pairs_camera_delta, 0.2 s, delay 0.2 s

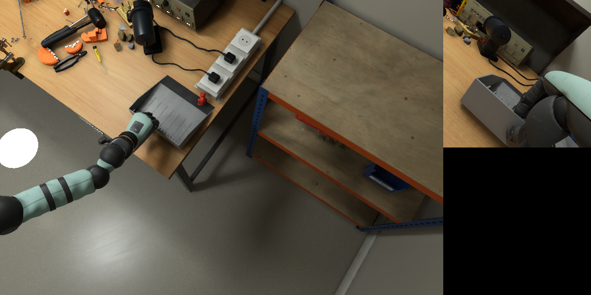R -278 -93 1187, 17 -6 98, 37 -92 -12, 0, tips 15 36 123, 21 51 125, 5 49 123, -11 46 121, -30 55 109. Base. Camera 1147, -2 -29 -96

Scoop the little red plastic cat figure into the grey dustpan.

position x=+10 y=-14 z=+3 rotation rx=+0.1 ry=+0.2 rz=+0.0 thumb thumb_x=+1 thumb_y=+20 thumb_z=-8 index index_x=-1 index_y=-11 index_z=-5 middle middle_x=+0 middle_y=-4 middle_z=-2 ring ring_x=+0 ring_y=-4 ring_z=-2 little little_x=+0 little_y=-1 little_z=+0
